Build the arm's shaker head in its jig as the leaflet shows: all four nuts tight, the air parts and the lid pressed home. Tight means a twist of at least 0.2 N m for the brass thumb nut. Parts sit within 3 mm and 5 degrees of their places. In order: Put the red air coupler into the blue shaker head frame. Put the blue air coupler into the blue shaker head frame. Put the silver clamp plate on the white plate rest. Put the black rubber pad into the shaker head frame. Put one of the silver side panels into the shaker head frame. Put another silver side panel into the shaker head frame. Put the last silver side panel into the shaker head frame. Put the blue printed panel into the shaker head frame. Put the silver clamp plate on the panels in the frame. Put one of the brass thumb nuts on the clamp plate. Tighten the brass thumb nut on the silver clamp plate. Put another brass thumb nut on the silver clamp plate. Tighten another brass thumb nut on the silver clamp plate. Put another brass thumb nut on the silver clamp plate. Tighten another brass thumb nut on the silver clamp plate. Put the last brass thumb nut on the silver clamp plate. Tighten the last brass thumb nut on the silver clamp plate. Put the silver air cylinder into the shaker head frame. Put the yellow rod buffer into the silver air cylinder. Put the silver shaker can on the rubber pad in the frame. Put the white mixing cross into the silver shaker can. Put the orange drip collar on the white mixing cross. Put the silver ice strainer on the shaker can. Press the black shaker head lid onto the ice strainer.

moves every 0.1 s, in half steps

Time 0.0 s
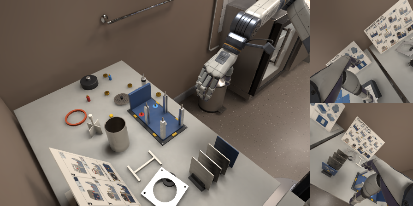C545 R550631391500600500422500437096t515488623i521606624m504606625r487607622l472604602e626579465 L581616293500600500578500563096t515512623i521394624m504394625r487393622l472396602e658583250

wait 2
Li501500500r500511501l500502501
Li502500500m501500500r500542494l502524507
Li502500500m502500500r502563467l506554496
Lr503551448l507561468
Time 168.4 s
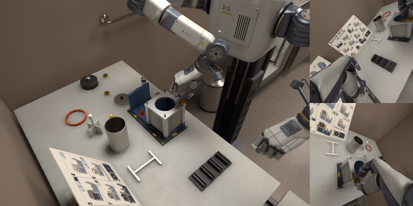C545 R524652405501600503400501500021t515530624i524566625m506566625r490540565l479539559e487572450 L579645337500600500597500524020t517477606i517428608m506456574r490460566l478461559e682592360

R518502509510418496500t500502499i500498499m500498499
R520502509510418496500t501513496i499493498m500493498r500500498l500501498
R520502509510418500500t500505499i500497499m500498499r500499500l501500500
R522502510511416502500t501511497i499494499m500495498r500500498l500500498
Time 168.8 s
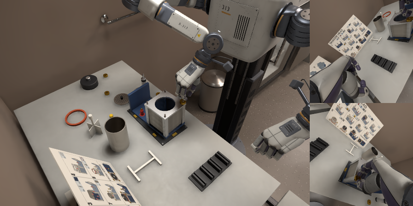C545 R528652407499600510416505446009t516537622i523561624m506560624r490540565l479539559e483571456 L578645337500600500597500524020t517477606i517428608m506456574r490460566l478461559e682592360

R522504510511416502500t502516494i499492498m499493497r500500497l500500497e483482533
R520504513511416502500t500497501i500502501m500500501r500500501l500500501
R520502513509416505500t499488504i501505502m500504503l500500502
R520502513507416507500r500500502l500500502e484486535
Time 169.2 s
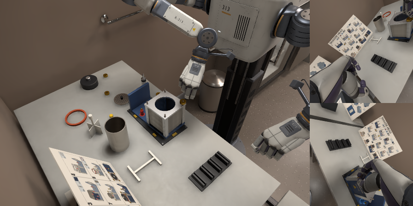C545 R532653410488598514466509406005t516539622i523560625m506559624r490540565l479539559e479568463 L579645337500600500597500524020t517477606i517428608m506456574r490460566l478461559e682592360

R522504512505416507500r500500501l500500501e489484530
R522504512506416509500e491482528
R520514511504418511500e495488517
R516530509503418516500e501492504
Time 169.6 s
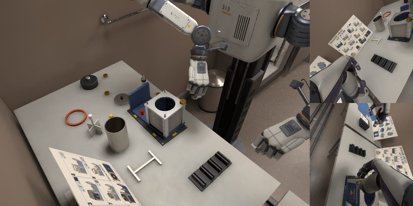C545 R536654412476597508516513402014t515532624i524561625m506561625r490540566l478539560e478565468 L579645337500600500597500524020t517477606i517428608m506456574r490460566l478461559e682592360

R509560507502422524500
R505584505499426531500
R503602504496430533500e496586462
R500606502490434534500e479626483
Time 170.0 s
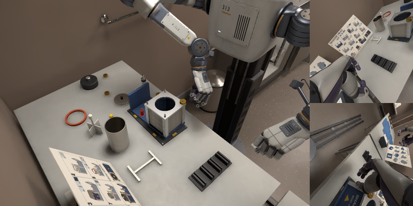C545 R537666413459591492561521424014t515532624i524561625m506561625r490540566l478539560e479572462 L579645337500600500597500524020t517477606i517428608m506456574r490460566l478461559e682592360

R497604505487438531500e481628497
R495592505484444527500e488596502
R489566498487460518500e494558503
R486542490492478512500e494542511
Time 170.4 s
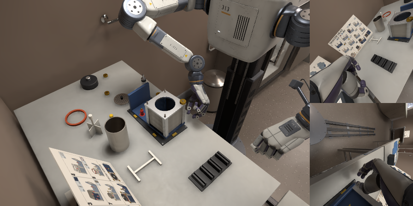C545 R535687412450578463583531453014t515532624i524561625m506561625r490540566l478539560e476593461 L578645337500600500597500524020t517477606i517428608m506456574r490460566l478461559e682592360

R481524485497490505500e489528520
R479514483e489518520
R483504487
R490502492
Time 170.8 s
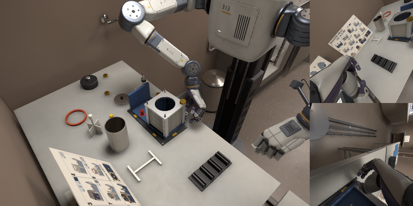C545 R532690409450576460584532457014t515532624i524561625m506561625r490540566l478539560e474596464 L579645337500600500597500524020t517477606i517428608m506456574r490460566l478461559e682591360

R497500494
R497500494t499500500
R497502492
R495502493t498500500
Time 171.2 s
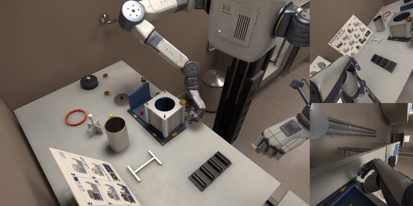C545 R531690408450577460584532457013t517533624i524561625m506561625r490540566l478539560e474596464 L579645337500600500597500524020t517477606i517428608m506456574r490460566l478461559e682592360

R495502493
R493500493
R493500493t497498500
R492502491t496497500
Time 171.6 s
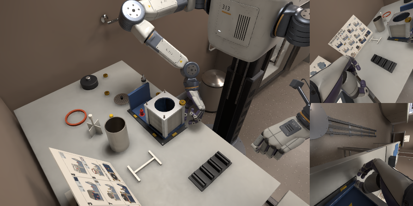C545 R531690407450577460584532457012t518534624i524561625m506561625r490540566l478539560e474596464 L579645337500600500597500524020t517477606i517428608m506456574r490460566l478461559e682592360

R492502491
R492502491t495496501
R492502491t495495501
R492502491t494495501
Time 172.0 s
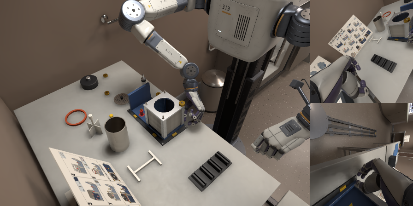C545 R530691406450577460584532457012t517535624i524561625m506561625r490540566l478539560e474595464 L579645337500600500597500524020t517477606i517428608m506456574r490460566l478461559e682592360

hold
Rt495494501
Rt495494501
Rt495493502
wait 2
Rt495492501
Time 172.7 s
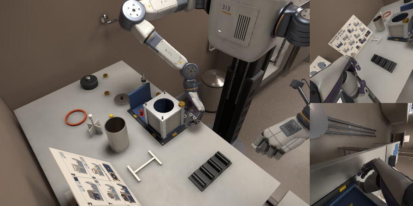C545 R530691405450577460584532457012t515534625i524561625m506561625r490540566l478539560e474595464 L579645337500600500597500524020t517477606i517428608m506456574r490460566l478461559e682592360

R493502497
R493504497t495491501
R493506497
R493508497
R491510497
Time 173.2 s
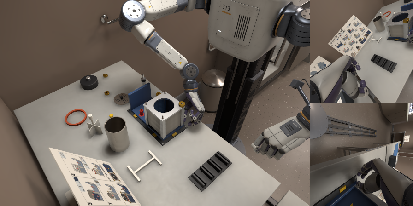C545 R530691406450577460584532457014t514533624i524561625m506561625r490540566l478539560e475596464 L579645337500600500597500524020t517477606i517428608m506456574r490460566l478461559e682592360

R493508497t497492501
R491508497
hold
Rt498494501
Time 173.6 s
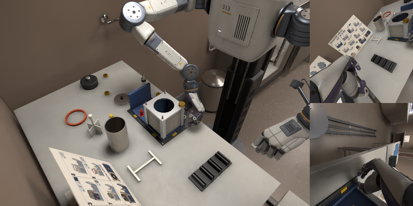C545 R530692406450577459584532457015t513531625i524561625m506561625r490540566l478539560e474597464 L579645337500600500597500524020t517477606i517428608m506456574r490460566l478461559e682592360

hold
hold
R500496502500502500500t499482500i500511500m500511500
R509490505500504498500t499480499
R509490507492510491500t499480499
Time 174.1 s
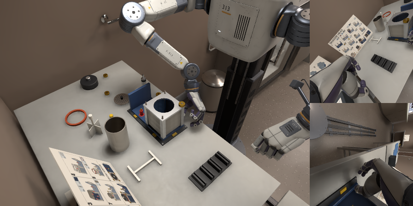C545 R531691406450577460584532456034t514520625i524569625m506569625r490540566l478539560e474597464 L579645337500600500597500524020t517477606i517428608m506456574r490460566l478461559e682592360

R505494505485520484500t500493499
R503496506476532478500t502505500
R501498506467542473500t502509501e485608590
R499500506457548473500t501508501
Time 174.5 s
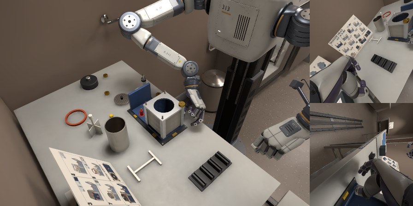C545 R532690407452577458576512436040t515517624i524572625m506572625r490540566l478539560e471612477 L579645337500600500597500524020t517477606i517428608m506456574r490460566l478461559e682592360

R499500506452550478500e518628592
R501502506449550484500t500502500
R503502506448548491500
R505502505453544496500e554600533
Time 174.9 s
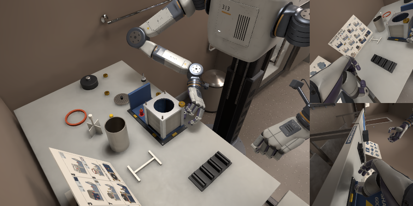C545 R531690408444566450546475415036t515521625i524572625m506572625r490540566l478539560e477637493 L579645337500600500597500524020t517477606i517428608m506456574r490460566l478461559e682592360

R502500502460536501500
R495500495474522502500
R484502489486512502500
R480500489
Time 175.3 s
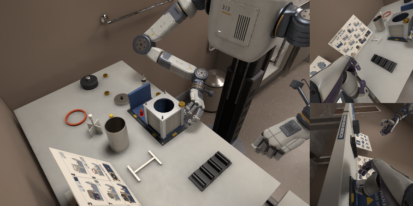C545 R529690407436558449534462414036t515521625i524572625m506572625r490540566l478539560e483646495 L579645337500600500597500524020t517477606i517428608m506456574r490460566l478461559e682592360

R483502495
R488500502
R493500505
R497500505
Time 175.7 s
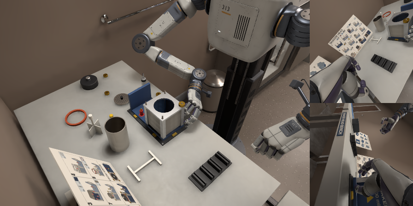C545 R527690407436558449534461414036t515521625i524572625m506572625r490540566l478539560e482646496 L579645337500600500597500524020t517477606i517428608m506456574r490460566l478461559e682592360

R497502505
hold
R497502505
hold
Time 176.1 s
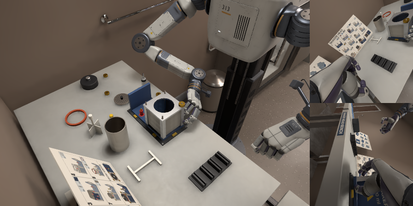C545 R526690408436558449534461414036t515521625i524572625m506572625r490540566l478539560e482645497 L579645337500600500597500524020t517477606i517428608m506456574r490460566l478461559e682592360

R497500505
R498500502
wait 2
R498500502
R496500503m500498499
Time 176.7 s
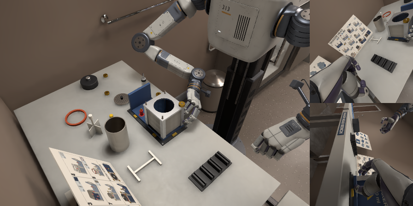C545 R526690408436558449534462414036t515521625i524572625m506574626r490540566l478539560e482645498 L579645337500600500597500524020t517477606i517428608m506456574r490460566l478461559e682592360

R496502503
R496502503
Rm500497499
Rm500496499
hold
Rm499495499
Rm499494499
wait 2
R496500503m500493499
R495500505
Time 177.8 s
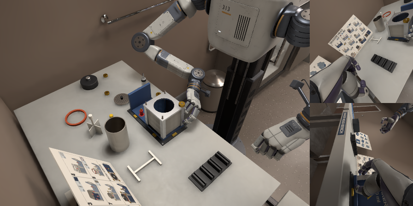C545 R526691409436558449534462414037t515521625i524572625m506574626r490540566l478539560e482645498 L579645337500600500597500524020t517477606i517428608m506456574r490460566l478461559e682592360

hold
R495502505m499492498
R493502505
Rm499491498
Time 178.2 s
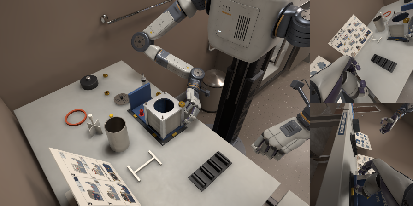C545 R526691409437558448535462414037t515521625i524572625m507575626r490540566l478539560e481645499 L579645337500600500597500524020t517477606i517428608m506456574r490460566l478461559e682592360

R493502505m499490497
hold
Rm498489497
hold
Rm499488496
Rm499488496
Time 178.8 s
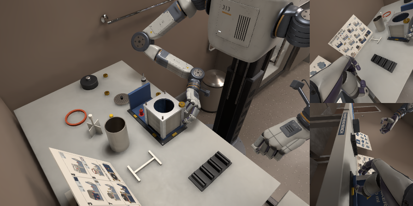C545 R526691409437558448535462414037t515521625i524572625m506574626r490540566l478539560e481645499 L579646337500600500597500524020t517477606i517428608m506456574r490460566l478461559e682592360

hold
Rm499488496
hold
R494502503
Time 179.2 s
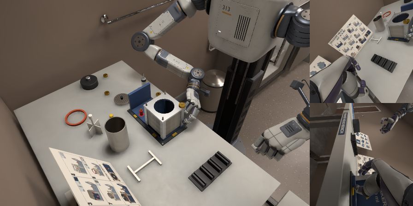C545 R526691409437558448535462414036t515521625i524572625m506573625r490540566l478539560e481645499 L579646337500600500597500524020t517477606i517428608m506456574r490460566l478461559e682592360

R494504503
R496506503
R496508503m499488497e501500494
R498508500
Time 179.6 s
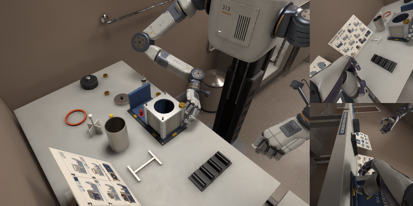C545 R526691409436557448535462415036t515522625i524572625m506572625r490540566l478539560e482645498 L579645337500600500597500524020t517477606i517428608m506456574r490460566l478461559e682592360

R498506498
R500506498
R500506500
R504504497m500493498
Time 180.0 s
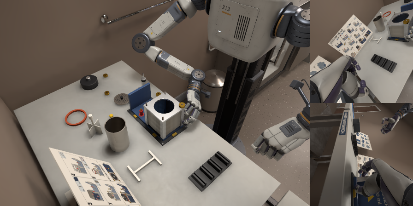C545 R526692408436557449534462414034t515522625i524572625m505568624r490540566l478539560e482645497 L579645337500600500597500524020t517477606i517428608m506456574r490460566l478461559e682592360

R505500495
R506500497m500496499
Rm500499499
Rm501501500
Rm501502500
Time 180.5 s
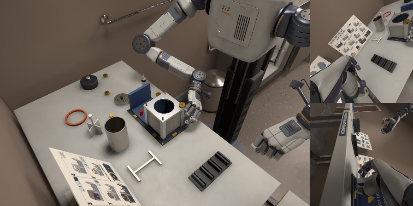C545 R527692407436558449534462414033t515521625i524572625m506566623r490540566l478539560e483646496 L579645337500600500597500524020t517477606i517428608m506456574r490460566l478461559e682592360

Rm501503501
Rm500505502
Rm500505502
R502498500
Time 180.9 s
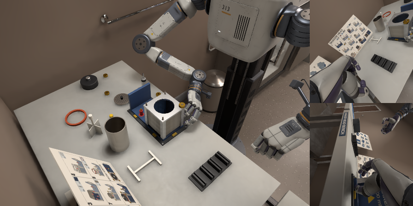C545 R527692407436558449534462414035t515521625i524572625m507571625r490540566l478539560e483646496 L579645337500600500597500524020t517477606i517428608m506456574r490460566l478461559e682592360

Rm500502500
hold
hold
R509490507
R517478513502500498500
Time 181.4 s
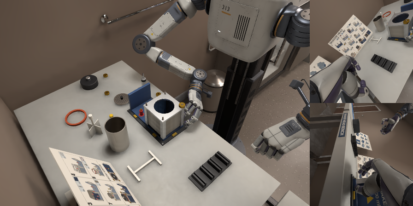C545 R528691408436558449534462414036t515521625i524572625m507573625r490540566l478539560e483646496 L579645337500600500597500524020t517477606i517428608m506456574r490460566l478461559e682592360

R517458515508500490500
R512442510517502481500e479472496
R505418505527502467500e465450486
R502402502533502458500e458432479
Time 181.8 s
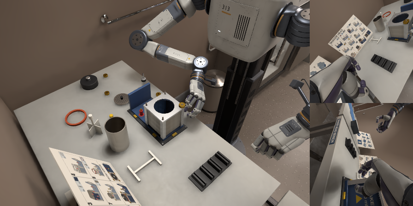C545 R531678410447574458527468409036t515521625i524572625m507573625r490540566l478539560e479641495 L579645337500600500597500524020t517477606i517428608m506456574r490460566l478461559e682592360

R500392502537502453500e455420477
R500396502539502453500e459412475
R491410495539502453500e461410484
R482422487538502451500e465408496
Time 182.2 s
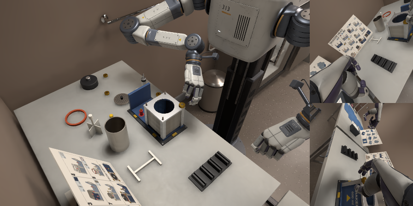C545 R531659410474595481519485403036t515521625i524572625m507573625r490540566l478539560e471624491 L579645337500600500597500524020t517477606i517428608m506456574r490460566l478461559e682592360

R465448472535502453500e473426509
R450476460532500460500
R455502463521500470500
R472518476511500482500
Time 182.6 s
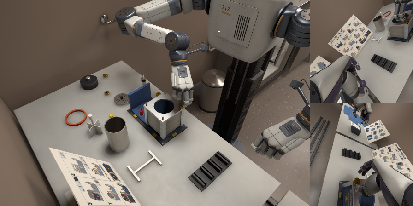C545 R524655405497600498516498401036t515521625i524572625m507573625r490540566l478539560e467613492 L579645337500600500597500524020t517477606i517428608m506456574r490460566l478461559e682592360

R488520492
hold
R500504502
hold
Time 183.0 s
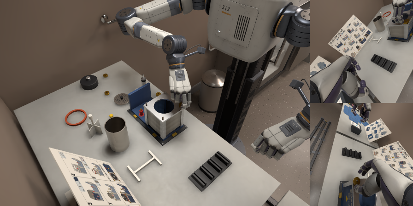C545 R523657404500600499516500401036t515521625i524572625m507573625r490540566l478539560e467614493 L579645337500600500597500524020t517477606i517428608m506456574r490460566l478461559e682592360

hold
hold
R500508500502500500500
R500518502
R500524502
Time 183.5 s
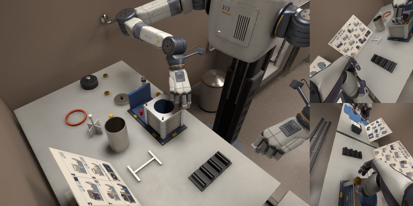C545 R523659404500600500516500401036t515521625i524572625m507573625r490540566l478539560e467615493 L579645337500600500597500524020t517477606i517428608m506456574r490460566l478461559e682592360

R498522502
hold
R500506502
hold
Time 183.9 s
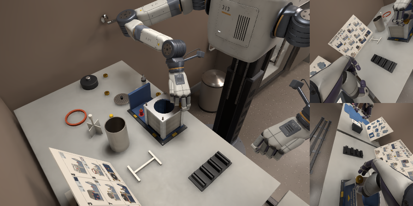C545 R523662404500600500516500401036t515521625i524572625m507573625r490540566l478539560e468617494 L579645337500600500597500524020t517477606i517428608m506456574r490460566l478461559e682592360

hold
hold
Rt500506500i500495500m500495500
hold
Rt500506500i500495500m500495500
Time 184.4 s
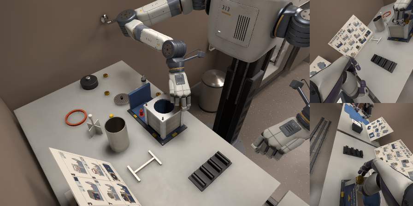C545 R523662404500600500516500401028t515526625i524569625m506569625r490540566l478539560e468617494 L579645337500600500597500524020t517477606i517428608m506456574r490460566l478461559e682592360

Rt500505500i500495500m500495500
Rt500505500i500495500m500495500
Rt500502500i500495500m500495500
Rt500500499m500500499
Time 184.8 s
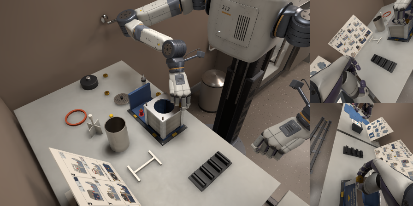C545 R523662404500600500516500401021t515528625i524563626m507565626r490540566l478539560e468617494 L579645337500600500597500524020t517477606i517428608m506456574r490460566l478461559e682592360

Rt501511497i499495499m500495498r500500499l501500499
R498500500t502522493i499492497m499491496r500500497l501500497
Rt502525491i498490496m499488495
Rt501520494i499492497m499491497r500500497l501500497
Rt501520493i498491497m500490496r500500497l501500497
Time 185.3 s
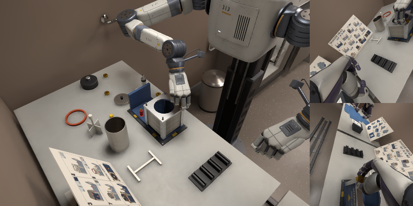C545 R523662405500600500516500401018t516531624i524563625m506565625r490540563l479539557e468617494 L579645337500600500597500524020t517477606i517428608m506456574r490460566l478461559e682592360

Rt502522492i498490496m500488495r500500497
Rt502525491i498489496m500487495r500500497l500500498
Rt502526490i498488496r500500497l500500498
Rl500501498
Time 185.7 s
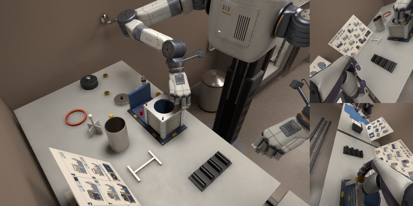C545 R523662405500600500516500401017t515531624i524562625m507564625r491540559l479539553e468617494 L579645337500600500597500524020t517477606i517428608m506456574r490460566l478461559e682592360

R498498498500504500500r500501498l500501498
R498498498500514500500
R498498498500526500500
R498498498500534500500m499487494r499501499l500501499
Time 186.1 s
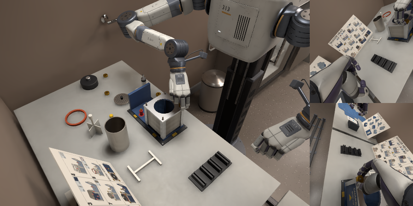C545 R523662405500600501505501400017t514531624i524562625m507565625r491540557l479540552e468618493 L579645337500600500597500524020t517477606i517428608m506456574r490460566l478461559e682592360

R498498498500536500500
R498500498498536500500
R498498498498534500500t505526490r500502499l500501499
R498498498500524500500
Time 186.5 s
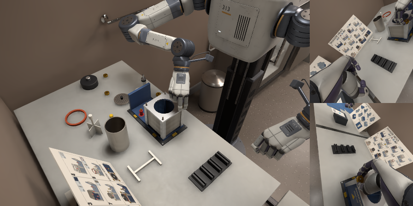C545 R523662404500600500484500401017t511531624i524562625m506565625r490541557l478541551e470622490 L579645337500600500597500524020t517477606i517428608m506456574r490460566l478461559e682592360

hold
Rt509526490m499486494
hold
hold
R496498501500514502500t510526490
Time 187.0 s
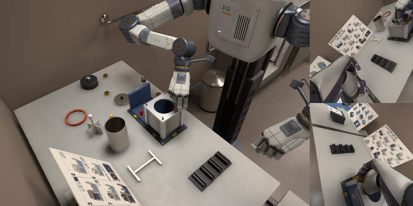C545 R523662404500600500479500402017t511531624i524561625m506564625r490543556l478542550e470622489 L579645337500600500597500524020t517477606i517428608m506456574r490460566l478461559e682592360

R496498501500526502500
R496498499500522500500e505502483
Rt511526490
hold
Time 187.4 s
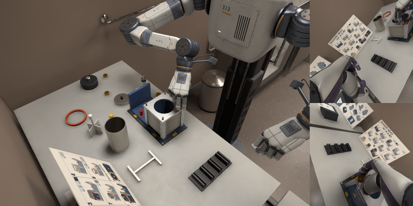C545 R523662404500600500468500405017t511531624i524561625m506564625r490543556l478542550e471623487 L579645337500600500597500524020t517477606i517428608m506456574r490460566l478461559e682592360

hold
hold
R498500500500516500500t512527490
R498500500500526500500
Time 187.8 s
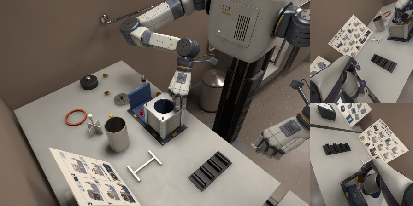C545 R523662404500600500466500406017t512531624i524562625m506564625r490543556l478542550e472624486 L579645337500600500597500524020t517477606i517428608m506456574r490460566l478461559e682592360

R498498500500522500500
hold
Rt513527489i497488495
hold
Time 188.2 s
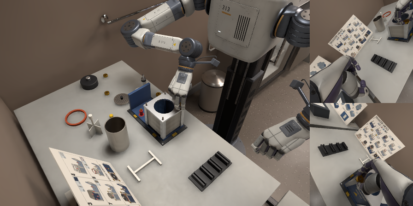C545 R523662404500600500457500410017t513531624i524562625m506564625r490543556l478542550e473625484 L579645337500600500597500524020t517477606i517428608m506456574r490460566l478461559e682592360

hold
R498500500500516502500
R498500500500528502500
R498500500500524500500
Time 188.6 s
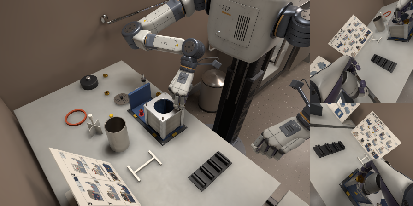C545 R523662404500600500450500413017t513531624i524562625m506564625r490543556l478542550e474626482 L579645337500600500597500524020t517477606i517428608m506456574r490460566l478461559e682592360

hold
hold
Rt501523491i498489496
R495498505t491517493i499491497m500488495
